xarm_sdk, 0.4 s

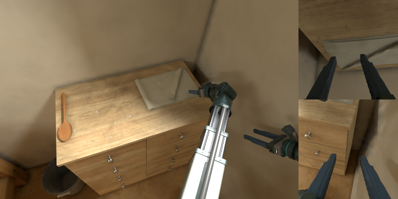R 571 2 945, 44 63 -64, 81 -58 -1, 48. L 722 294 927, 49 50 -71, -71 70 0, 48. Camera 68 258 1624, 56 26 -79, 44 -90 1
right.set_servo_cartesian([570.6, 1.7, 944.7, -179.3, -50.4, 53.8])
right.set_gripper_position(515)
left.set_servo_cartesian([722.2, 294.4, 927.2, -179.7, 44.7, -134.2])
left.set_gripper_position(511)

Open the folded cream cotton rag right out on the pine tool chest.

right.set_servo_cartesian([569.5, 2.5, 944.3, -179.3, -50.4, 53.9])
left.set_servo_cartesian([723.1, 296.4, 927.0, -179.7, 44.8, -134.2])
